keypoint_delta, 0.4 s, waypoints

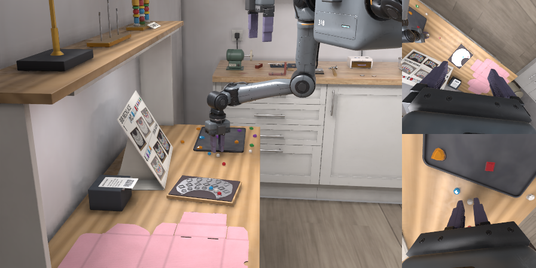R 62 675 1778, 0 100 0, 92 0 39, 24. L 182 169 1434, 0 100 0, 30 0 -95, 94. Base. Camera 709, 0 32 95, 100 1 0

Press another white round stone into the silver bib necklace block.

R501517501 B500500500
